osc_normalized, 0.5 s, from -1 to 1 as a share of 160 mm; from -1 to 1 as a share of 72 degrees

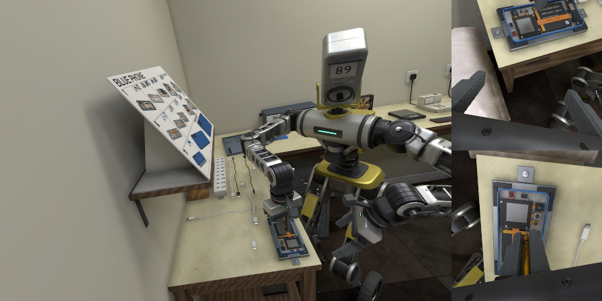R 481 63 62, 0 0 -100, 95 -31 0, 9. L 410 206 68, 24 -56 -79, -92 -39 0, 110. Base. Camera 899 425 612, -51 -75 -41, -77 62 -17

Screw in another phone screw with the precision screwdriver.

[0.002, -0.008, -0.025, 0.000, 0.000, -0.010, 1.00, 0.000, 0.000, 0.000, 0.000, 0.000, 0.000, -1.00, 0.000, 0.000, 0.000]
